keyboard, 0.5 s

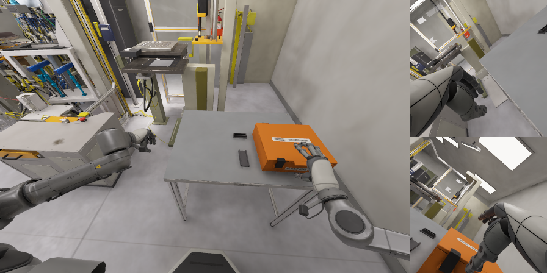R 361 442 317, 5 62 78, 4 -78 62, 104, tips 9 -10 133, 25 112 135, 7 113 135, -12 114 132. L -271 510 453, 2 98 17, -13 17 -98, 27, tips 15 -29 134, 25 -72 135, 6 -72 135, -11 -72 132. Base. Camera 1449, 0 70 72, 100 0 0

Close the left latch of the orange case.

R> d3 r7 s7
